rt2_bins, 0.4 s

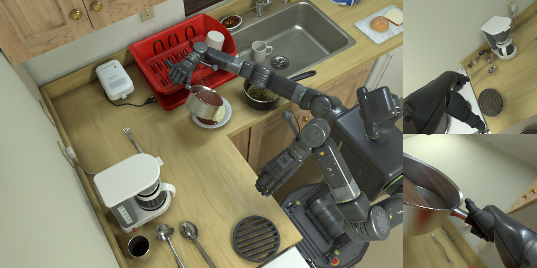R 478 -674 175, 80 25 -54, 40 45 80, 0, tips 64 95 80, 22 30 65, 5 34 68, -11 35 64, -28 39 63. L 435 -41 375, 0 0 -100, -100 0 0, 96, tips 15 12 123, 21 -106 124, 4 -106 125, -13 -107 122, -28 -104 102. Camera 840 324 1485, -22 -48 -85, -86 50 -6

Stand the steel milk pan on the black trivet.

0 128 128 128 128 128 128 255 128 128 128 128 128 128 128 128 128 128 128 128 128 128 128 128 128 128 128 128 128 0 128 128 128 128 128 128 128 128 128 128 128 128 128 128 128
